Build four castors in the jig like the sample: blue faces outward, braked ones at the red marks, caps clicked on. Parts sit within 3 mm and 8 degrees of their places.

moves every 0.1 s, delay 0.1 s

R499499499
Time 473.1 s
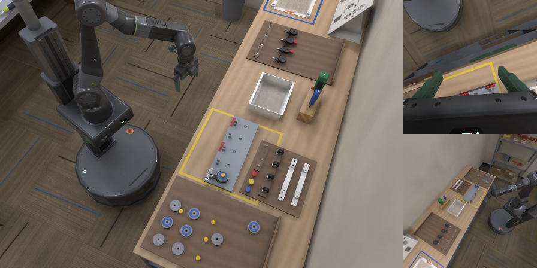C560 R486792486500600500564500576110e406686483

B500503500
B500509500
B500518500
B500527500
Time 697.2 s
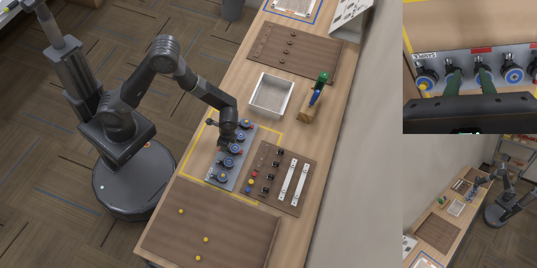C560 R526830419500600500540500592035e469701441

R470499456
R469501455
R467502454
R466501455
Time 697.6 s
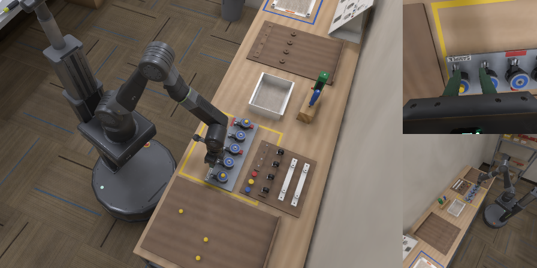C560 R512831399500600501540499592035e464700430

R466500456
R466499457
R466499457
R467499456
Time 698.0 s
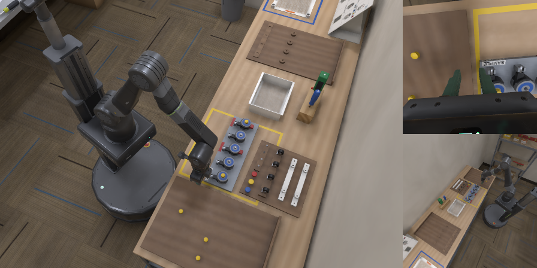C560 R498831379500600501540499592035e458699420

R468499456
R468504457
R469512459
R475523468
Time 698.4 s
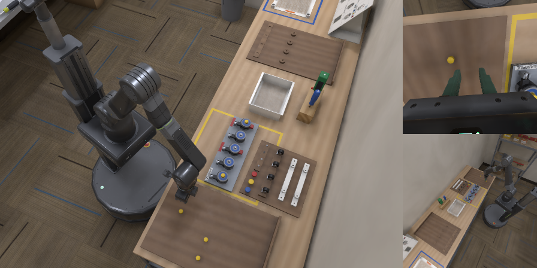C560 R484833360500600501540499592035e454701407

R483530479
R492525490
R498516497
R500507501
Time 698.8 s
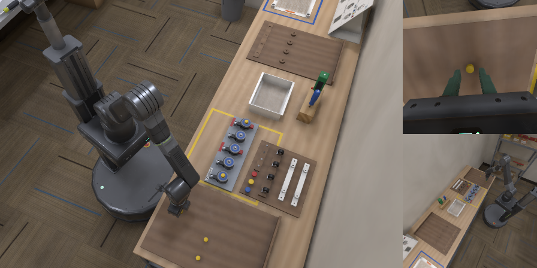C560 R480844354500600500540500592035e457708399

R500502501
hold
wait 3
R500499502
hold
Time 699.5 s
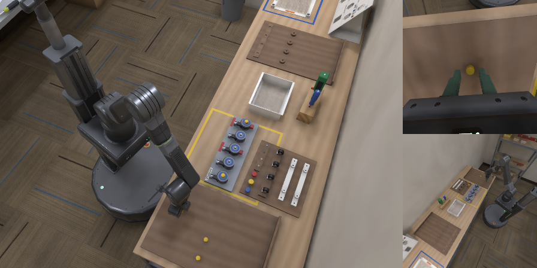C560 R480844354500600500540500592035e457708399

hold
hold
R499506500
R499511499
R499512499
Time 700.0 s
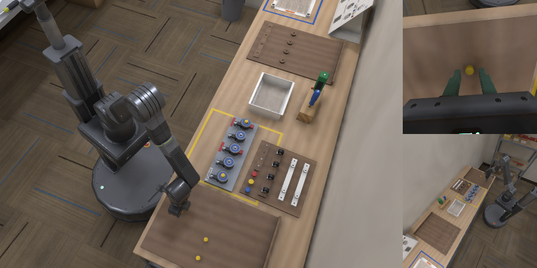C560 R480846354500600500540500592035e458710397

R499511500
hold
R500501501
R500499501500500500472
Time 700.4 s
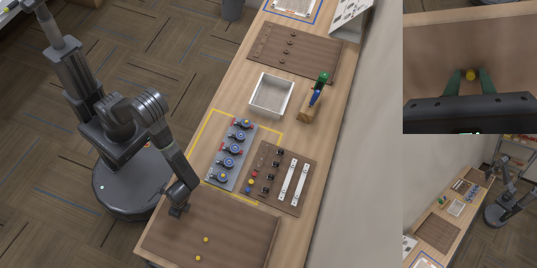C560 R480850353500600500540500592035e460711396

hold
hold
hold
hold
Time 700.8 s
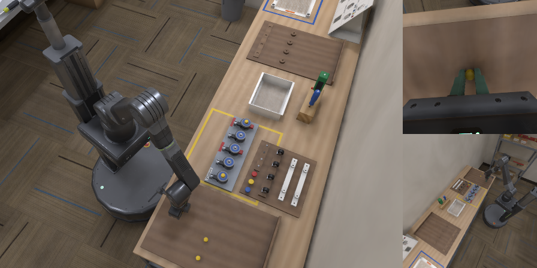C560 R480850353500600500540500592017e460711396

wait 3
R500493501
R500485501
R503472505
R508462510
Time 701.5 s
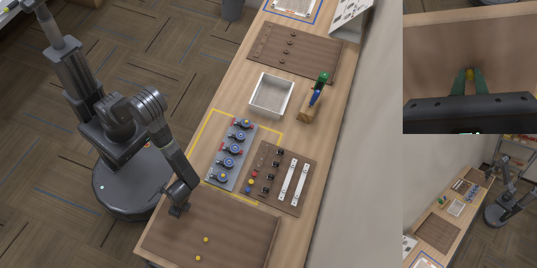C560 R480846354500600500540500592017e457707399

R516462521
R523470531
R527481537
R529490540
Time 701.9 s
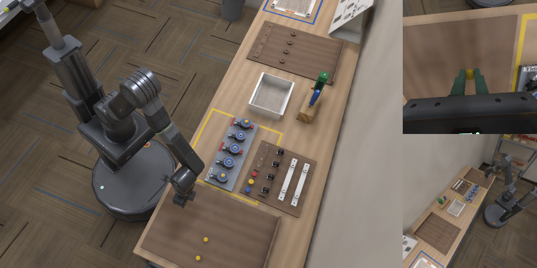C560 R488831364500600500540500592017e455700413

R532496541
R533499541
R534499543
R534499545
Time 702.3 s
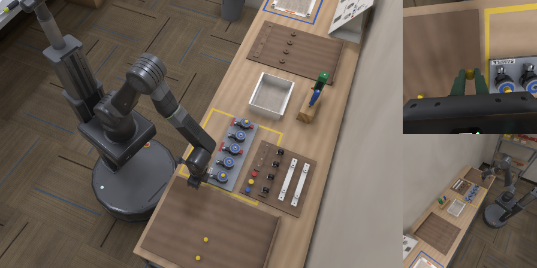C560 R502830382499600500540501592017e460699423

R534499545
R533500543
R532500543
R531499544
